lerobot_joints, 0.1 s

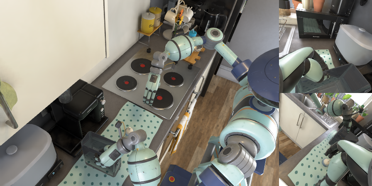R joints 109 28 -109 91 -44 54 127, 514 -14 1103, 0 0 -100, -18 98 0, 83, tips 15 -2 124, 21 96 126, 4 96 126, -13 96 122. L joints 32 50 -15 122 20 -110 124, 558 409 1093, 65 -14 -74, -1 -98 17, 0, tips 16 -41 124, 21 -52 125, 7 -53 125, -13 -53 122. Torso joints 464. Camera 218 770 1985, 30 -63 -72, -86 -50 7
{"right_j1.pos": 109.5, "right_j2.pos": 28.2, "right_j3.pos": -109.3, "right_j4.pos": 91.3, "right_j5.pos": -44.1, "right_j6.pos": 54.3, "right_j7.pos": 126.7, "right_grip.pos": 86, "right_thumb_x.pos": 14.7, "right_thumb_y.pos": -2.1, "right_thumb_z.pos": 124.4, "right_index_x.pos": 20.9, "right_index_y.pos": 95.5, "right_index_z.pos": 125.5, "right_middle_x.pos": 4.0, "right_middle_y.pos": 95.7, "right_middle_z.pos": 125.5, "right_ring_x.pos": -12.9, "right_ring_y.pos": 95.9, "right_ring_z.pos": 121.9, "left_j1.pos": 32.2, "left_j2.pos": 49.8, "left_j3.pos": -14.9, "left_j4.pos": 122.0, "left_j5.pos": 19.9, "left_j6.pos": -109.9, "left_j7.pos": 124.3, "left_grip.pos": 0, "left_thumb_x.pos": 15.6, "left_thumb_y.pos": -40.6, "left_thumb_z.pos": 124.3, "left_index_x.pos": 20.6, "left_index_y.pos": -52.3, "left_index_z.pos": 124.8, "left_middle_x.pos": 6.7, "left_middle_y.pos": -53.0, "left_middle_z.pos": 124.8, "left_ring_x.pos": -12.9, "left_ring_y.pos": -52.7, "left_ring_z.pos": 121.6, "t1.pos": 463.5}

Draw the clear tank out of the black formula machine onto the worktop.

{"right_j1.pos": 109.5, "right_j2.pos": 28.3, "right_j3.pos": -109.3, "right_j4.pos": 91.5, "right_j5.pos": -44.1, "right_j6.pos": 54.2, "right_j7.pos": 126.7, "right_grip.pos": 87, "right_thumb_x.pos": 14.8, "right_thumb_y.pos": -2.0, "right_thumb_z.pos": 124.4, "right_index_x.pos": 20.9, "right_index_y.pos": 95.7, "right_index_z.pos": 125.5, "right_middle_x.pos": 4.0, "right_middle_y.pos": 95.8, "right_middle_z.pos": 125.6, "right_ring_x.pos": -12.9, "right_ring_y.pos": 96.1, "right_ring_z.pos": 121.9, "left_j1.pos": 32.0, "left_j2.pos": 49.7, "left_j3.pos": -14.4, "left_j4.pos": 121.8, "left_j5.pos": 20.6, "left_j6.pos": -109.9, "left_j7.pos": 124.3, "left_grip.pos": 0, "left_thumb_x.pos": 20.6, "left_thumb_y.pos": -67.6, "left_thumb_z.pos": 110.8, "left_index_x.pos": 20.1, "left_index_y.pos": -40.3, "left_index_z.pos": 119.3, "left_middle_x.pos": 5.4, "left_middle_y.pos": -44.1, "left_middle_z.pos": 120.3, "left_ring_x.pos": -11.4, "left_ring_y.pos": -47.2, "left_ring_z.pos": 119.1, "t1.pos": 463.6}
